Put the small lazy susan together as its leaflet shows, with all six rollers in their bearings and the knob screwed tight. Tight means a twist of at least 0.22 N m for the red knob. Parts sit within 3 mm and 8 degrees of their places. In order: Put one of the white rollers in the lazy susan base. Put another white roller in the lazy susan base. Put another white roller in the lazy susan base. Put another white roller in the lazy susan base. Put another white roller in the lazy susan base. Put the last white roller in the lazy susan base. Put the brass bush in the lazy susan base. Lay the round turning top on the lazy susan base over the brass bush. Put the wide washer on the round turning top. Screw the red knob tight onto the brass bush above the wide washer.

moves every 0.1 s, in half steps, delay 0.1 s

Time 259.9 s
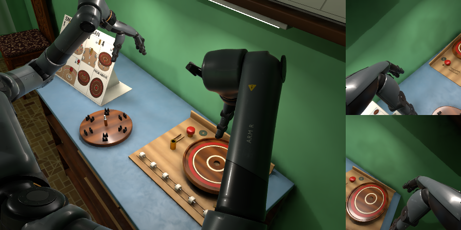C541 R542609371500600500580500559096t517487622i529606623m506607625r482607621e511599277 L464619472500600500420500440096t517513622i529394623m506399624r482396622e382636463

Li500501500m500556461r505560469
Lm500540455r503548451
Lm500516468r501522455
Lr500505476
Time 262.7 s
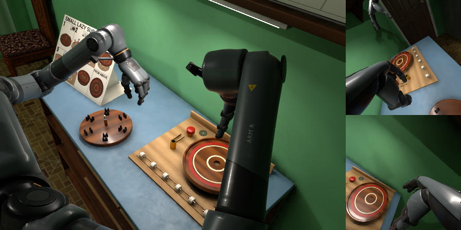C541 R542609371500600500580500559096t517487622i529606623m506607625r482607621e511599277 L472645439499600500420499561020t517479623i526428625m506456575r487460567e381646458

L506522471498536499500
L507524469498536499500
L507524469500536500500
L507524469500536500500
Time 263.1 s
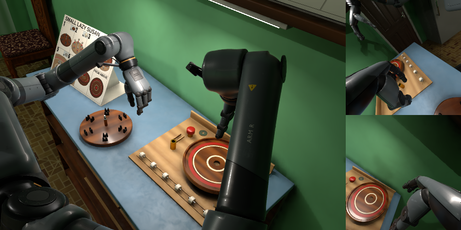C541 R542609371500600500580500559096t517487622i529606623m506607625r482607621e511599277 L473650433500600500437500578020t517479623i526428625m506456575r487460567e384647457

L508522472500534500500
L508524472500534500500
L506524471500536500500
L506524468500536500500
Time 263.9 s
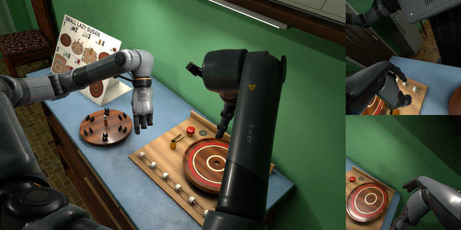C541 R542609371500600500580500559096t517487622i529606623m506607625r482607621e511600277 L477661419500600500490500600020t517479623i526428625m506456575r487460567e398645456

L507528474500536500500e527484498
L504528474500534500500e526488495
L503530476500534500500e524484499
L503532480500536500500e525486497
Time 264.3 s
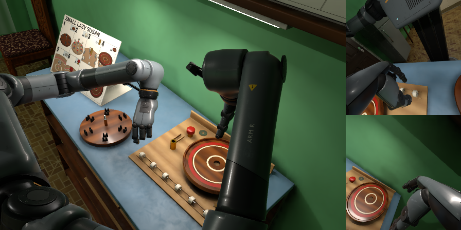C541 R542609371500600500580500559096t517487622i529606623m506607625r482607621e511599277 L478666414500600501514499599020t517479623i526428625m506456575r487460567e402643455

L502532485498536499500e526488495
L503534488498536499500e525484497
L503536492500534500500e527478498
L500536496500532500500e524478499
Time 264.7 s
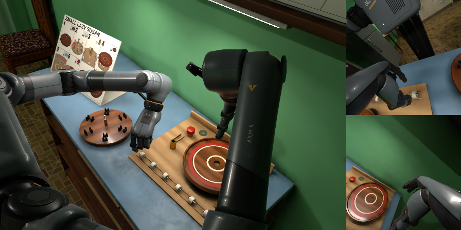C541 R542609371500600500580500559096t517487622i529606623m506607625r482607621e511599277 L479674411500600500540500592020t517479623i526428625m506456575r487460567e408639455

L501530498500522500500e515488498
L500524500500510500500e507498497
L499516502
hold
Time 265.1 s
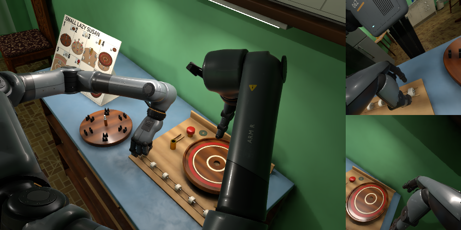C541 R542609371500600500580500559096t517487622i529606623m506607625r482607621e511599277 L479680411500600500552500585020t517479623i526428625m506456575r487460567e412636454

L500500500
hold
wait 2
L502504501
L502510501
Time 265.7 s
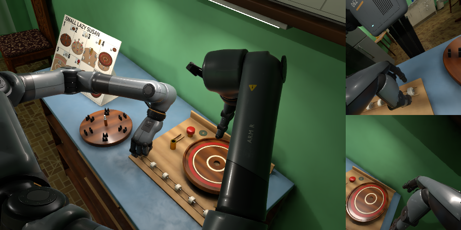C541 R542609371500600500580500559096t517487622i529606623m506607625r482607621e511599277 L479681411500600500552500585020t517479623i526428625m506456575r487460567e411637454

L500516500
L499520502
L499522502
L499520502
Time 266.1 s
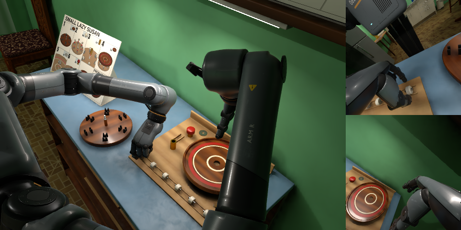C541 R542609371500600500580500559096t517487622i529606623m506607625r482607621e511599277 L479684411500600500552500585020t517479623i526428625m506456575r487460567e411638454

L500510500501502498500
L500502500
L500500500500500500500
hold
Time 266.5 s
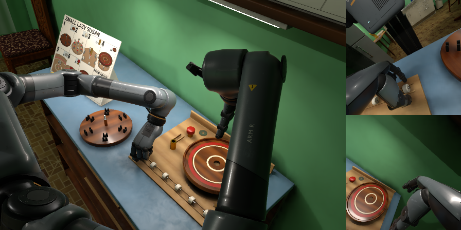C541 R542609371500600500580500559096t517487622i529606623m506607625r482607621e511599277 L479686411500600500553500585020t517479623i526428625m506456575r487460567e411639453

Lt500498500i500502500
Lt500495500i500504500
hold
Lt500496500i500504500
Lt500496500i500504500
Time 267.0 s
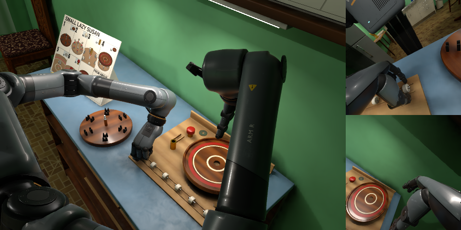C541 R542609371500600500580500559096t517487622i529606623m506607625r482607621e511599277 L479687411500600500552500585014t517475623i525432625m506456575r487460567e411639453

Li500504500
Lt500497500i500504500
Lt500496500i500504500
L498498499t500499500i500502500
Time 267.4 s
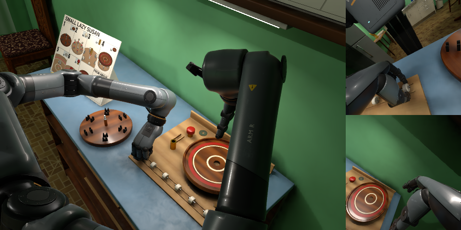C541 R542609371500600500580500559096t517487622i529606623m506607625r482607621e511599277 L479686411500600500552500585009t517472624i525436625m506456575r487460567e411639453

L500494500t500493498i499507498m500500498r500500498
L500488500t501487496i499512495m500500497r500500497
L498472499500502500500t502485495i499514494m500500497r500500497
L497456501500504500500t503485496i499515495m500500497r500500497
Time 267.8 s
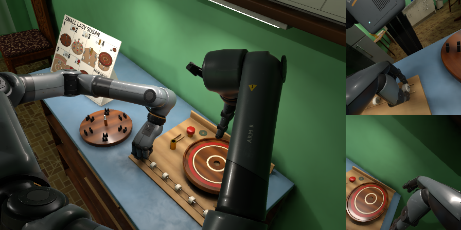C541 R542609371500600500580500559096t517487622i529606623m506607625r482607621e511599277 L479685411500600500552500585007t516470623i525438625m506456573r487460565e411639453

L489436510500510500500m500500497r500500497e503446521
L479424522500516500500m500500497r500500497e499414532
L461438547500520500500m500500497r500500497e478416536
L448464569499522502500e458434533
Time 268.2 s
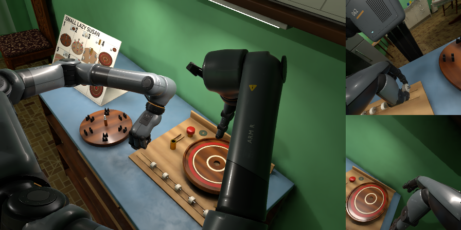C541 R542609371500600500580500559096t517487622i529606623m506607625r482607621e511599277 L477672414501600500558499581006t516470623i525438625m506456570r487460561e411628458

L440484581499522502500m500500497r500499497e449442529
L439492582500524500500e444444526
L438498584502524501500m500500497e445450520
L438500584501522503500r500499499e447456517
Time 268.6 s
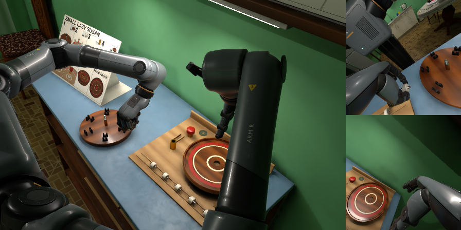C541 R542609371500600500580500559096t517487622i529606623m506607625r482607621e511600277 L465667430501600500571499570006t516470623i525438625m506456566r487459558e401614464

L439498582499522502500e449460510
L439498582500522500500t504485496m500499499r500499499e451460507
L439498582502522501500e450466504
L440502581502522501500e451482503
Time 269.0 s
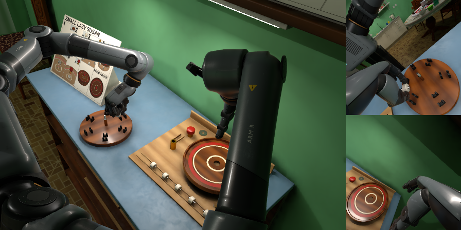C541 R542609371500600500580500559096t517487622i529606623m506607625r482607621e511599277 L450667450501600500583499556006t516470623i525438625m506455564r486458557e386604467

L441514579502522501500e452492501
L443526573502522501500e458496500
L459536550502518501500
L479542527502512501500
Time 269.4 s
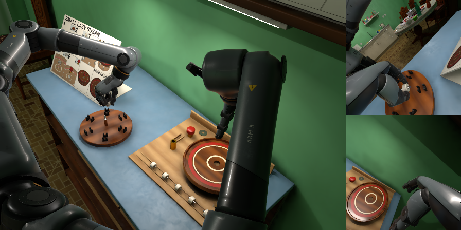C541 R542609371500600500580500559096t517487622i529606623m506607625r482607621e511599277 L439670465501600500590499543006t516470623i525438625m506455564r486457556e378602467

L492536509
L500524500
L503510499
L500504500
